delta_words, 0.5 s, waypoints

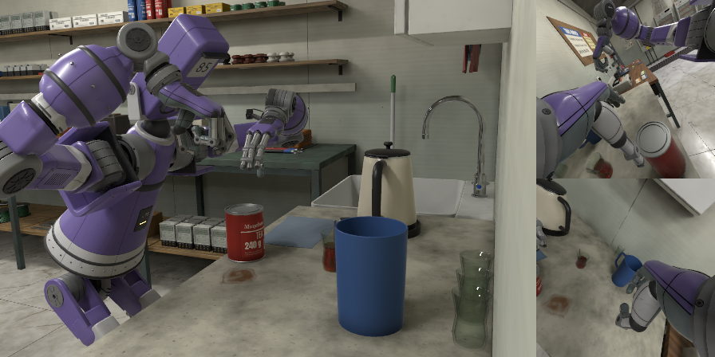R -116 132 867, 0 100 1, 98 0 -17, 11, tips 17 28 106, 17 66 108, 6 43 74, -10 40 66. L -42 204 1139, -17 94 -31, 25 34 91, 96, tips 15 12 123, 21 -106 124, 4 -106 125, -13 -107 122. Camera 415, -1 20 98, 100 4 0

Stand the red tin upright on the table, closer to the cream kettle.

R right 0 tipaway 0 open 1t500500500i501500500m500500499r500500500 L left 30 down 22 near 14 tipaway 4 cw 8 tipright 6
